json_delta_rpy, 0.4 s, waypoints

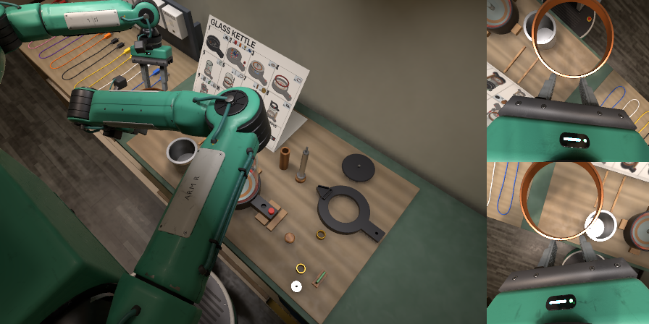R 390 266 217, 37 17 -91, 44 -90 0, 46. L 540 345 219, -36 -20 -91, -48 88 0, 47. Base. Camera 217 -350 916, 35 37 -86, 66 -75 -6

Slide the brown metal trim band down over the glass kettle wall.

{"right": {"position": {"x": 11.8, "y": -36.7, "z": 1.1}, "rotation": {"roll": 0.6, "pitch": -0.9, "yaw": 3.3}}, "left": {"position": {"x": -2.6, "y": -34.6, "z": -0.8}, "rotation": {"roll": -0.6, "pitch": 0.9, "yaw": 2.5}, "grip": 0.42}, "base": {"forward": 0.1, "left": 0.0, "turn_left": 0.0}}
